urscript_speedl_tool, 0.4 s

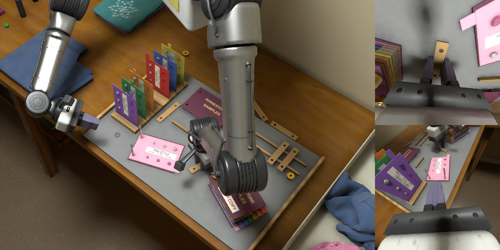R -276 1236 891, 92 37 -13, -14 0 -99, 0. L 51 1343 822, 0 100 0, -55 0 83, 19. Base. Camera 2185, 0 81 58, 100 0 0

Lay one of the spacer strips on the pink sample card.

speedl(in_tool([0.000, 0.000, 0.000, 0.00, 0.00, 0.00]), a=5) # right
rq_move(255) # right
speedl(in_tool([0.018, 0.023, -0.058, 0.00, 0.00, -0.08]), a=5) # left
rq_move(254) # left
set_base([0.000, 0.000, 0.000])
